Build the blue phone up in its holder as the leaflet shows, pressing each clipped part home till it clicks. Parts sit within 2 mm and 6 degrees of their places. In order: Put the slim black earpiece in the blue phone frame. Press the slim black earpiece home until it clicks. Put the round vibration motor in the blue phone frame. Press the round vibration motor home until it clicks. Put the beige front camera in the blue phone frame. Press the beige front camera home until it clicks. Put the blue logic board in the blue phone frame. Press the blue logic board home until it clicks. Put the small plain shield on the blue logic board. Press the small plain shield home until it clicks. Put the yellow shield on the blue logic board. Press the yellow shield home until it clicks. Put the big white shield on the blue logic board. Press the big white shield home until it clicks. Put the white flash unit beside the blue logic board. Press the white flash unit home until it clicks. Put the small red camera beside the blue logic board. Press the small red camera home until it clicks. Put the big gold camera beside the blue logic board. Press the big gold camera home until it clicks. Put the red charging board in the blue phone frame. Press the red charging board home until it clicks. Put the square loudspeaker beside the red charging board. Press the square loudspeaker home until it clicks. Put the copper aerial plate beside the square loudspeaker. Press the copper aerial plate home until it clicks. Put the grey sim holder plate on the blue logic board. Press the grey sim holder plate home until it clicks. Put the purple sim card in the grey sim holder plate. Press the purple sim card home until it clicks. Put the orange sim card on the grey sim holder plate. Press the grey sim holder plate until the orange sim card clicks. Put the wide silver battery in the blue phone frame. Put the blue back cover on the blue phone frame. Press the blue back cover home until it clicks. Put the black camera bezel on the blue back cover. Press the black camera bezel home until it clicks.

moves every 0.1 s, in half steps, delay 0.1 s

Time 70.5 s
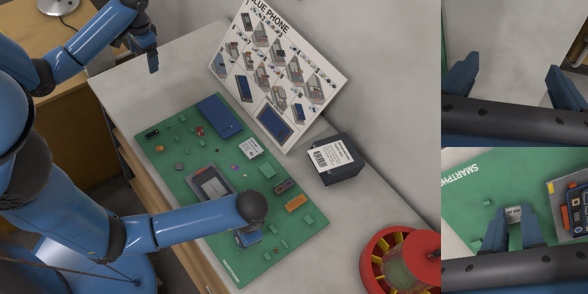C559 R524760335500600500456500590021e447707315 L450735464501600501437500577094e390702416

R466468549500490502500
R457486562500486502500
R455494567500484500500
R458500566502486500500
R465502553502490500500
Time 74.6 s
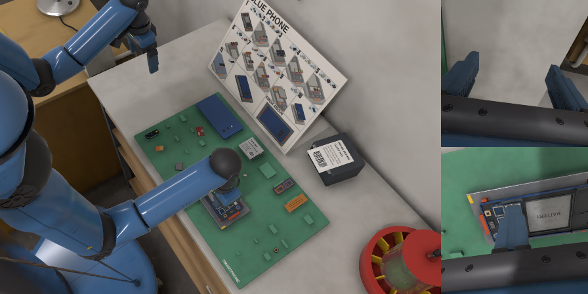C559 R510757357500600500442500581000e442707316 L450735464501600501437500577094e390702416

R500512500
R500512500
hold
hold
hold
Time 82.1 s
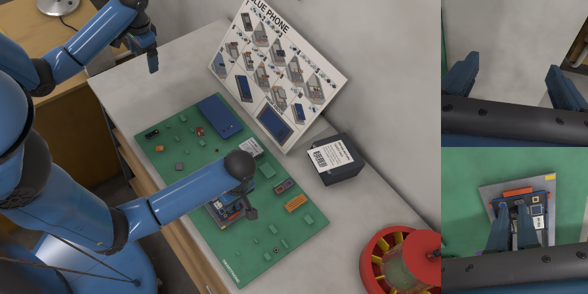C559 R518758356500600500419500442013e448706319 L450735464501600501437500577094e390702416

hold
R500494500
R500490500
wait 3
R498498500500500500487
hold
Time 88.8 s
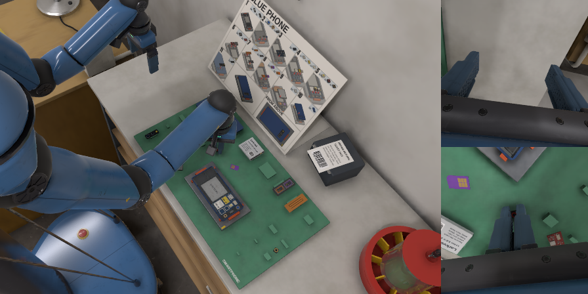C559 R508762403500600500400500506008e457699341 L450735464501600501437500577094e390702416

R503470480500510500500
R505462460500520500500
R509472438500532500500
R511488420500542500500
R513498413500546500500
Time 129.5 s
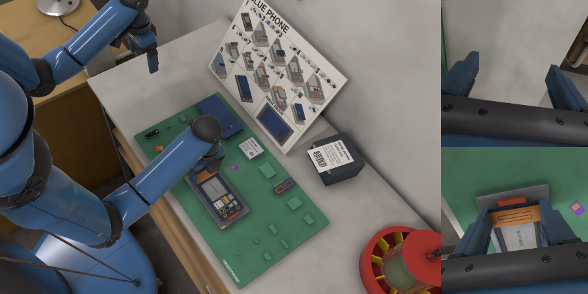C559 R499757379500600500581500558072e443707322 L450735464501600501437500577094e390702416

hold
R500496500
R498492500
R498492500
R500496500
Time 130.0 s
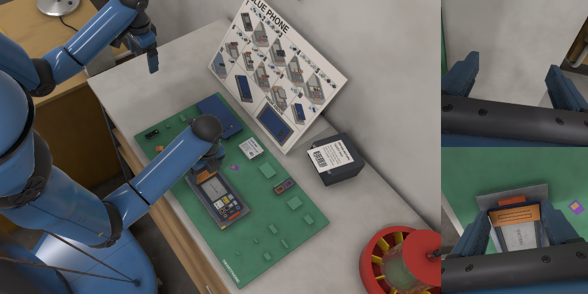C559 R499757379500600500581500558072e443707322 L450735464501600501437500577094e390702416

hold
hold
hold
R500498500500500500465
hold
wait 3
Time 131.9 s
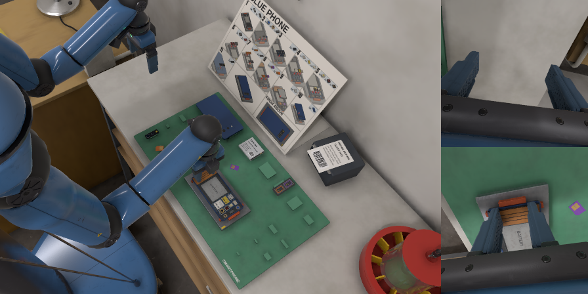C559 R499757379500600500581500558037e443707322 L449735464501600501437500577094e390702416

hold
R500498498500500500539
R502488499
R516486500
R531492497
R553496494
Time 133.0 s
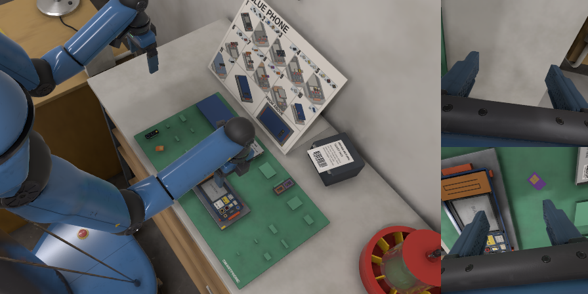C559 R523755377499600500581500558076e461701331 L450735464501600501437500577094e390702416

R597502490
R595506490
R588506492
R579506494
R559508494
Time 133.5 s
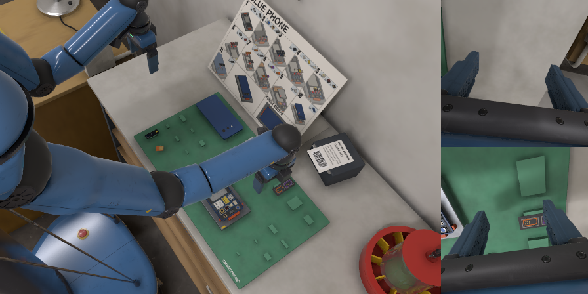C559 R549757374499600500581501558076e482689337 L450735464501600501437500577094e390702416

R538506497
R519502498
hold
hold
hold
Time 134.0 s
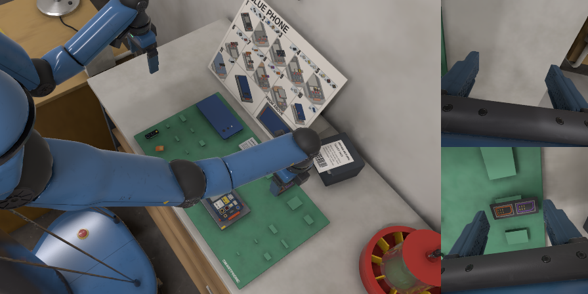C559 R557758373500600500581500558076e487685338 L450735464501600501437500577094e390702416

R500510502
R500520502
R500516500
R500510500
hold
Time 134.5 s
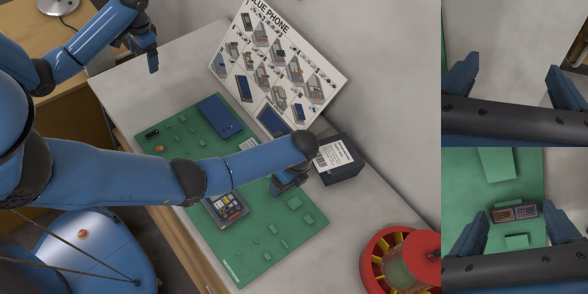C559 R557761373500600500581500558076e487685339 L450735464501600501437500577094e390702416

R498500500
hold
hold
R500500500500498500488
hold
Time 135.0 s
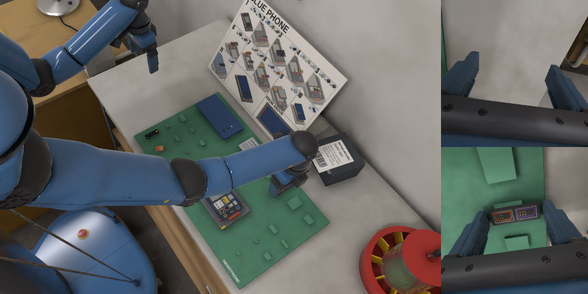C559 R557762373500600500581500558076e487685339 L450735464501600501437500577094e390702416

hold
hold
hold
hold
R500498500
R500492500500502500494
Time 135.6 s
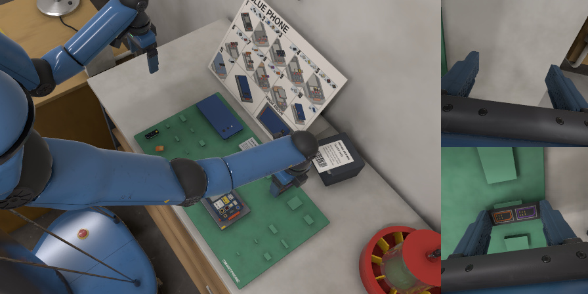C559 R557762373500600500581500559068e487685339 L450735464501600501437500577094e390702416

R496486499
R481486493
R464486487
R445486481
R428486475
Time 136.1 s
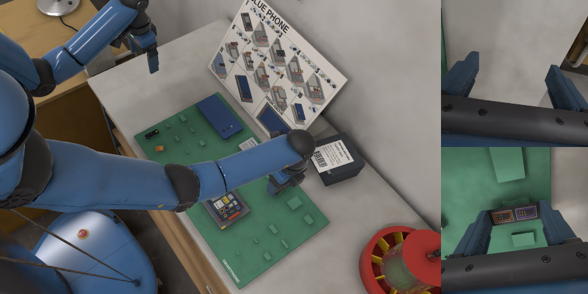C559 R553759372500600500581500558068e482689336 L450736464501600501437500577094e390702416

R420486473
R420488473
R422494473
R422500473
R422502475
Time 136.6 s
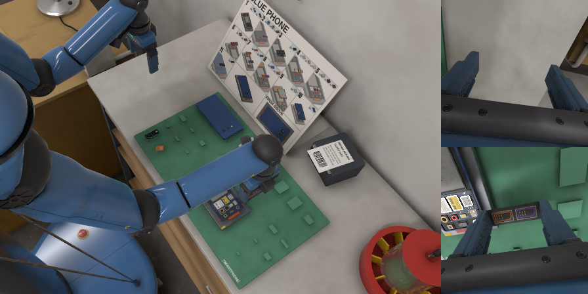C559 R530755364501600500581499558068e458703325 L450735464501600501437500577094e390702416

R424500476
R437502479
R457504484
R477504493
R494502499
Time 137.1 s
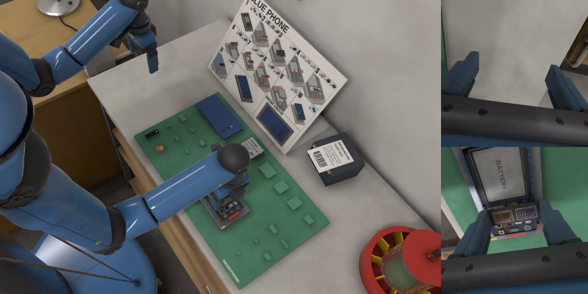C559 R514756359500600500581500558068e446707319 L450735464501600501437500577094e390702416

hold
hold
R500502498
R500506498
hold
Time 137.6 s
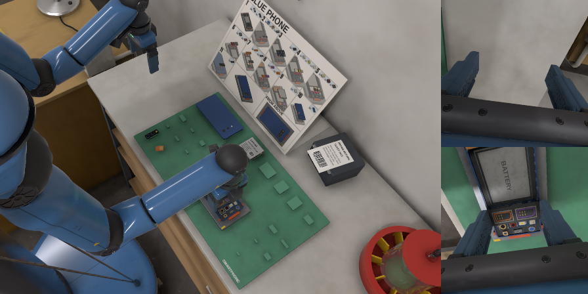C559 R513756359500600500581500558068e445707319 L450735464501600501437500577094e390702416

R500502500
hold
hold
R500500500500500500514
R500500500500500500504
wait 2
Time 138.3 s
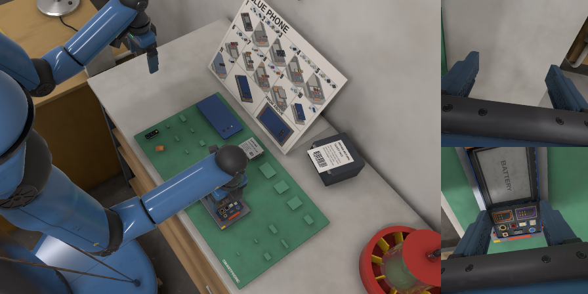C559 R513757359500600500581500558079e445707318 L450735464501600501437500577094e390702416

hold
hold
hold
R498496500
R498494500
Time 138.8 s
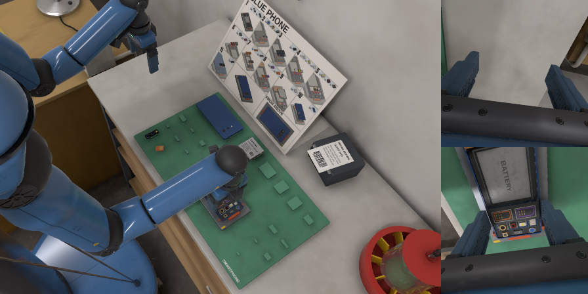C559 R513757359500600500581500558072e445707319 L450735464501600501437500577094e390702416

R500496500
hold
hold
hold
R500500500500500500465
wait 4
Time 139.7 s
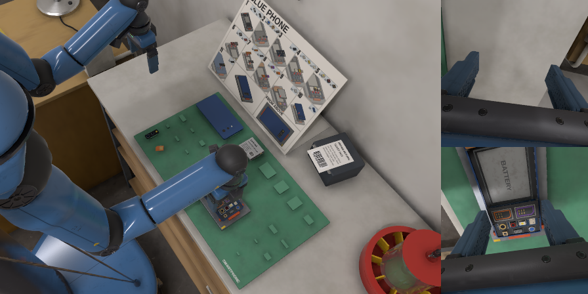C559 R513756359500600500581500558069e445707319 L450735464501600501437500577094e390702416

hold
hold
hold
R498500500
R498504500
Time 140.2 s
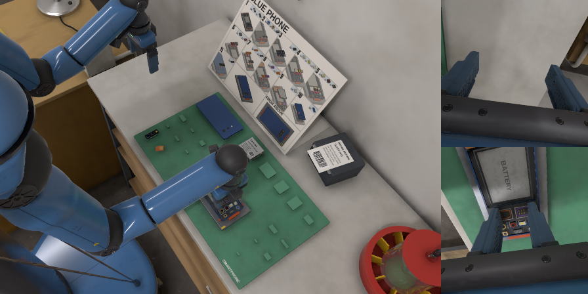C559 R513756359500600500581500558037e445707319 L450735464501600501437500577094e390702416

R498508500
R500510500
R500510500
R500512500
hold
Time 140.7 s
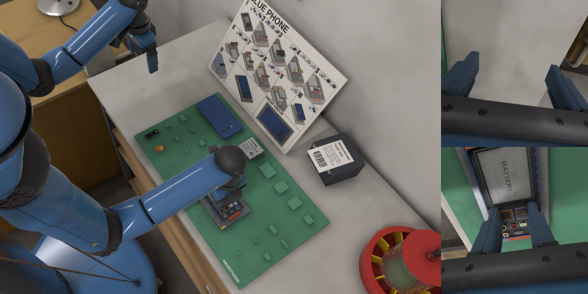C559 R513757359501600500581500558037e445707319 L449735464501600501437500577094e390702416

hold
R500498500500500502483
R501488504500498502500
R506488520500488500500
R509494539500476500500
R516496563500462500500
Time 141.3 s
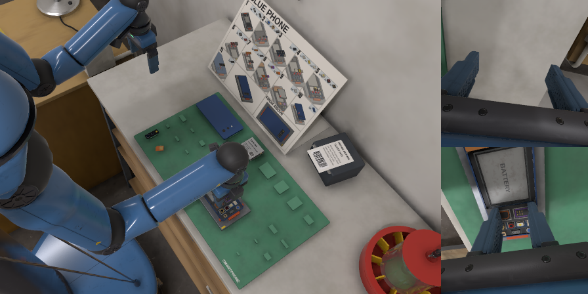C559 R514756362499600500577501563027e448706321 L450735464501600501437500577094e390702416

R522498581500450500500
R524500588502444500500
R525504586502446500500
R519514568500456498500
R511522548500468498500
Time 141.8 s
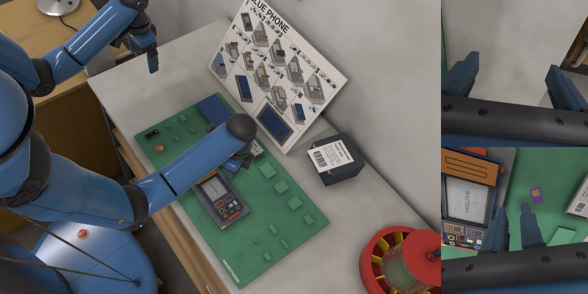C559 R520756384500600499540501592020e460701334 L450735465501600501437500577094e390702416

R505520524502484500500
R503512507
hold
R500500498
hold
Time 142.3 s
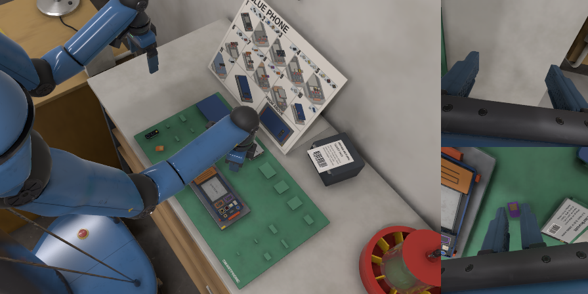C559 R521760389500600500530500596020e461700336 L450735464501600501437500577094e390702416

hold
R500508500
R498516500
R498514500
R500510500
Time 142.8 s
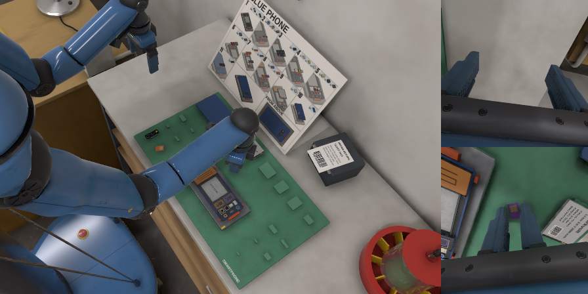C559 R521763389500600500530500595020e461700336 L450735464501600501437500577094e390702416

hold
R500502500
hold
hold
R500502500500500500496
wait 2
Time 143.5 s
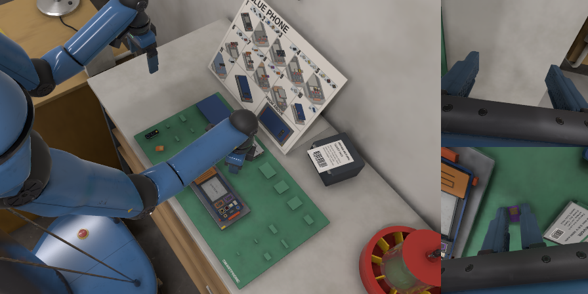C559 R521763389500600500530500595019e461700336 L450735464501600501437500577094e390702416

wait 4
R500502500500500500496
hold
hold
R500502498500500500506
R500502498500500500507
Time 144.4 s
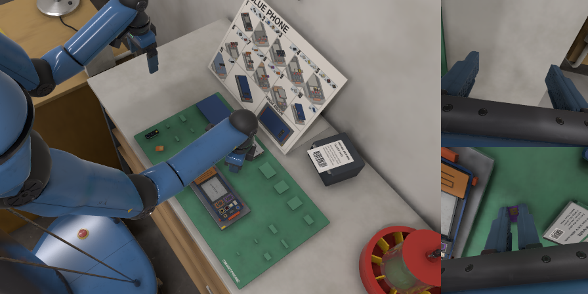C559 R521763389500600500530500595014e461700336 L450735464501600501437500577094e390702416

hold
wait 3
R500494500
R499484496500496500500
R496470481500482500500
R492460463500466500500
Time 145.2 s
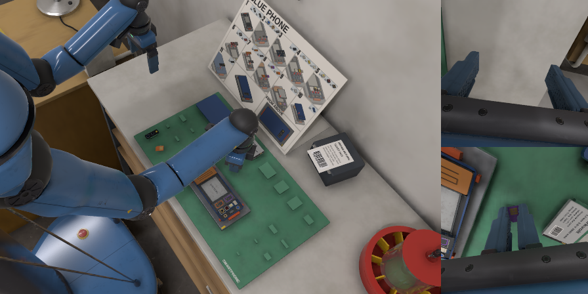C559 R521760387500600500524500597014e460701335 L450736465501600501437500577094e390702416

R489470442500446502500
R487484425498428501500
R485494418500422500500
R486500421500424500500
R489502434498438500500
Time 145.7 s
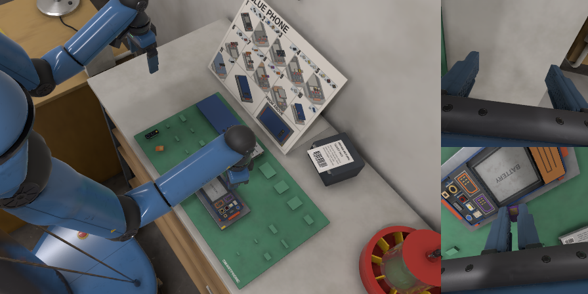C559 R517755367500600501460499592014e451705323 L450735464501600501437500577094e390702416

R493502453498456500500
R495500476498476500500
hold
hold
hold
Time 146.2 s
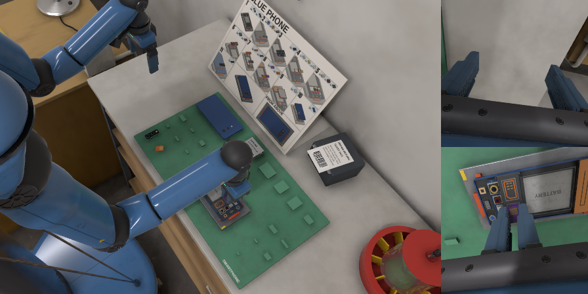C559 R516755361500600500442500581014e448706321 L450735464501600501437500577094e390702416

R500504500
R500508500
R500508500
R500504500
R500502500
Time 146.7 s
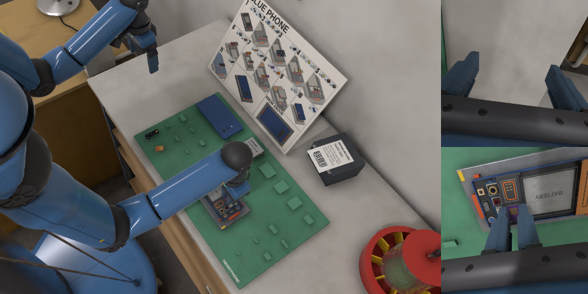C559 R516757361500600500442500582014e448706321 L450735464501600501437500577094e390702416

hold
hold
R498500500500500500514
R498500500500500500504
R500500500
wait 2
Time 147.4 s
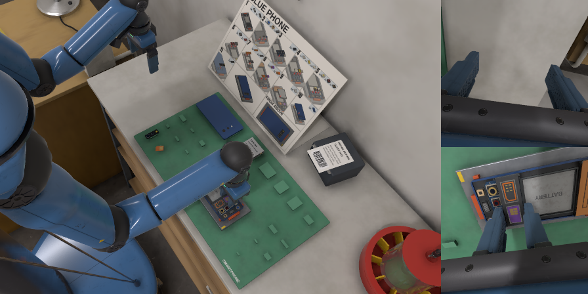C559 R516757361500600500442500582028e448706320 L450735464501600501437500577094e390702416

hold
hold
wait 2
R500496500
R500492500
hold
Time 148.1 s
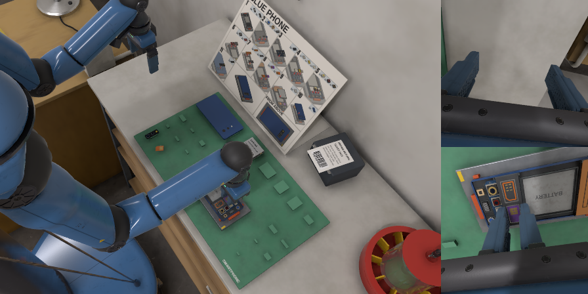C559 R516757361500600500442500582018e448706321 L450735464501600501437500577094e390702416

hold
hold
R500500500500500500482
hold
hold
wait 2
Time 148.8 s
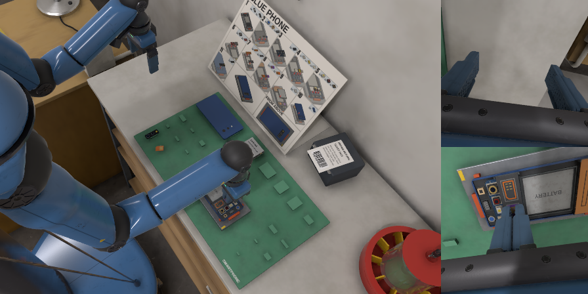C559 R516756361500600500442500582000e448706321 L450735464501600501437500577094e390702416

hold
hold
R500504500
R500508500
R498512500
R498510500
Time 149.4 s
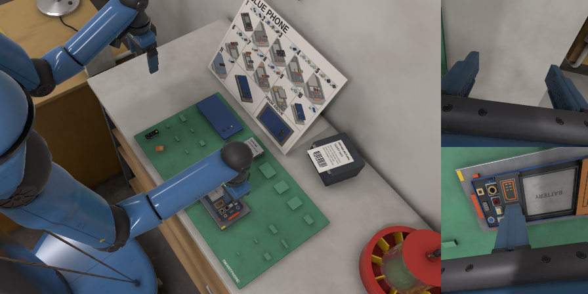C559 R517757361500600500442501582000e448706321 L450735464501600501437500577094e390702416

hold
hold
hold
R498498500500500502520
R498488500501498502500
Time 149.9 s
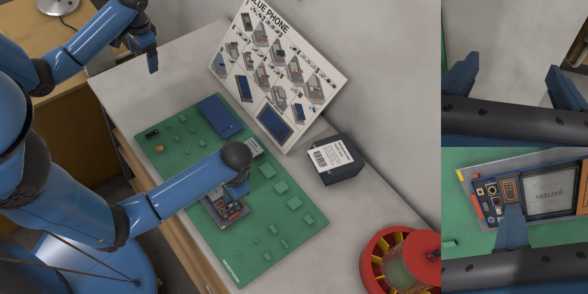C559 R516757361500600500442500582000e448706321 L450735464501600501437500577094e390702416

R492486506502488499500
R482492514503476497500
R470496524503458495500
R462496532504442493500
R454496536502432490500
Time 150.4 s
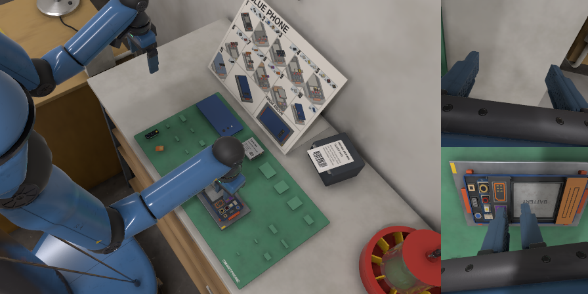C559 R510755366504600503420501559020e444707319 L450735464501600501437500577094e390702416

R451498542503426488500
R449498543501422488500
R449498541501422486500
R449500541499424485500
R447502543497424485500
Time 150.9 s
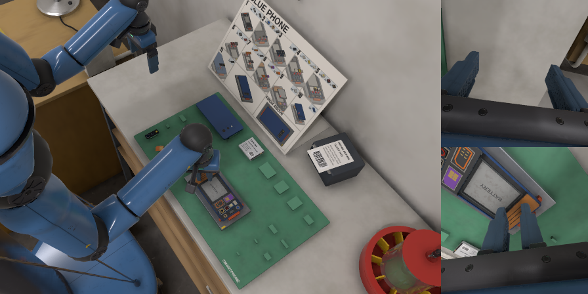C559 R496754378512599509401513490020e436708315 L450735464501600501437500577094e390702416

R449502543498424483500
R449500541496424483500
R449504543494424482500
R449508543492424482500
R449508541491426479500
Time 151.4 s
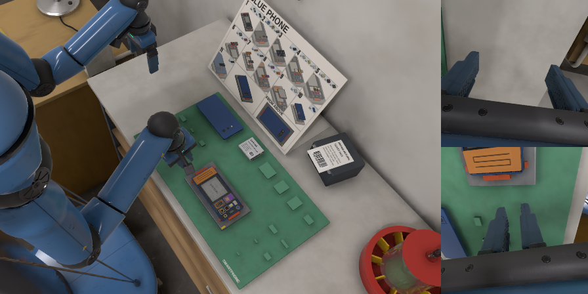C559 R483755389520597515432525431020e433708312 L450735464501600501437500577094e390702416

R449506541491428479500
R452506538491432479500
R459504535492440482500
R469506526493456486500
R479506518494470490500
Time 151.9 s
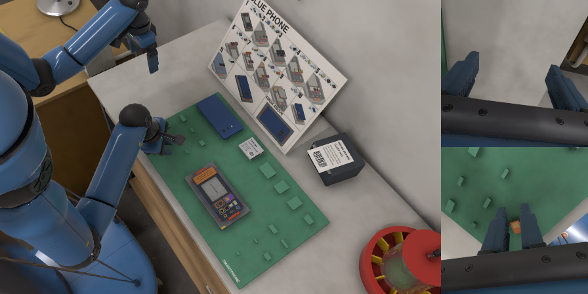C559 R470757401528594521495523403020e433708311 L450735464501600501437500577094e390702416

R490502508
R498500501500496500500
hold
hold
hold
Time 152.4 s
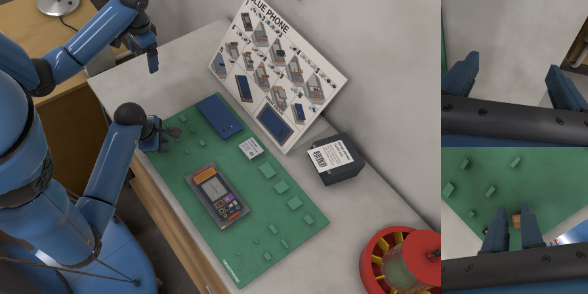C559 R469758402528593522503522402020e433708312 L450735464501600501437500577094e390702416

hold
R500508500500502498500
R501516502
R501514502
R503506503
R502504500
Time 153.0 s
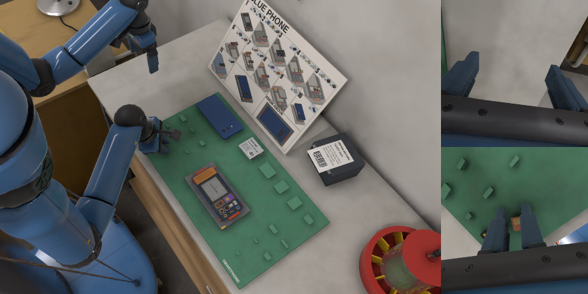C559 R469760402529593522502522402020e433708312 L450735464501600501437500577094e390702416

hold
hold
hold
R500498500502502500496
hold
R500500498500500500500
